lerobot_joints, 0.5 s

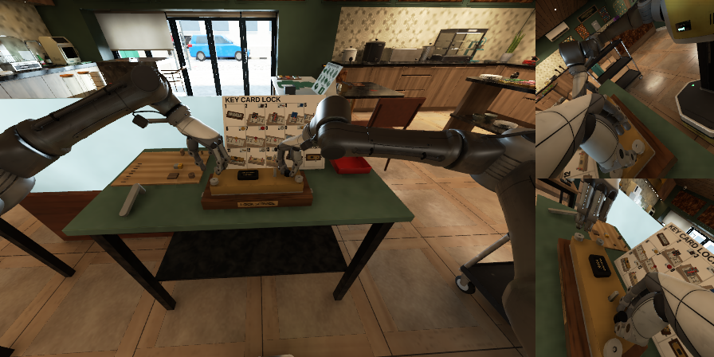R joints 79 61 -67 122 71 -62 43, 626 -101 93, 0 0 -100, 77 64 0, 14, tips 16 35 134, 27 65 135, 7 64 135, -11 47 60. L joints 76 58 -48 101 120 -82 -41, 594 141 138, 0 0 -100, 24 97 0, 35, tips 14 -25 134, 25 -76 135, 7 -76 135, -11 -43 71. Torso joints 532. Base. Camera 142 -5 444, 79 -4 -62, -6 -100 0
{"right_j1.pos": 78.9, "right_j2.pos": 61.3, "right_j3.pos": -66.8, "right_j4.pos": 121.6, "right_j5.pos": 70.7, "right_j6.pos": -61.9, "right_j7.pos": 43.0, "right_grip.pos": 13, "right_thumb_x.pos": 15.9, "right_thumb_y.pos": 34.7, "right_thumb_z.pos": 134.1, "right_index_x.pos": 26.5, "right_index_y.pos": 65.4, "right_index_z.pos": 135.4, "right_middle_x.pos": 6.8, "right_middle_y.pos": 63.8, "right_middle_z.pos": 134.8, "right_ring_x.pos": -10.6, "right_ring_y.pos": 46.6, "right_ring_z.pos": 60.3, "left_j1.pos": 76.2, "left_j2.pos": 58.2, "left_j3.pos": -47.6, "left_j4.pos": 101.5, "left_j5.pos": 120.4, "left_j6.pos": -81.8, "left_j7.pos": -41.4, "left_grip.pos": 33, "left_thumb_x.pos": 14.3, "left_thumb_y.pos": -25.0, "left_thumb_z.pos": 134.4, "left_index_x.pos": 25.3, "left_index_y.pos": -75.9, "left_index_z.pos": 135.4, "left_middle_x.pos": 7.2, "left_middle_y.pos": -75.8, "left_middle_z.pos": 135.2, "left_ring_x.pos": -10.7, "left_ring_y.pos": -43.5, "left_ring_z.pos": 71.0, "t1.pos": 532.5, "forward.pos": 0.0, "left.pos": 0.0, "turn_left.pos": 0.0}

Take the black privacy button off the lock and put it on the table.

{"right_j1.pos": 80.2, "right_j2.pos": 61.6, "right_j3.pos": -66.1, "right_j4.pos": 121.5, "right_j5.pos": 72.5, "right_j6.pos": -62.7, "right_j7.pos": 42.7, "right_grip.pos": 0, "right_thumb_x.pos": 16.9, "right_thumb_y.pos": 51.2, "right_thumb_z.pos": 129.1, "right_index_x.pos": 24.5, "right_index_y.pos": 56.4, "right_index_z.pos": 132.5, "right_middle_x.pos": 6.8, "right_middle_y.pos": 57.8, "right_middle_z.pos": 132.8, "right_ring_x.pos": -10.9, "right_ring_y.pos": 46.0, "right_ring_z.pos": 60.4, "left_j1.pos": 77.8, "left_j2.pos": 52.4, "left_j3.pos": -46.8, "left_j4.pos": 93.1, "left_j5.pos": 125.1, "left_j6.pos": -94.6, "left_j7.pos": -58.6, "left_grip.pos": 33, "left_thumb_x.pos": 14.4, "left_thumb_y.pos": -25.1, "left_thumb_z.pos": 134.4, "left_index_x.pos": 25.3, "left_index_y.pos": -76.0, "left_index_z.pos": 135.4, "left_middle_x.pos": 7.2, "left_middle_y.pos": -75.7, "left_middle_z.pos": 135.2, "left_ring_x.pos": -10.6, "left_ring_y.pos": -43.4, "left_ring_z.pos": 71.0, "t1.pos": 530.0, "forward.pos": 0.0, "left.pos": 0.0, "turn_left.pos": 0.0}
